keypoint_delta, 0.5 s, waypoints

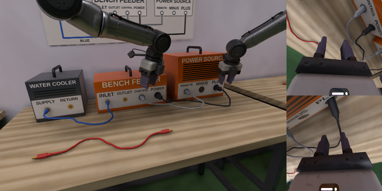R 428 224 815, -1 96 29, 100 1 2, 35. L 14 174 641, -23 96 17, 61 0 80, 42. Base. Camera 351, -1 34 94, 100 4 0

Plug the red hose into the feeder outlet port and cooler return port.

R453451432524501522533501469 L500500500 B500501500
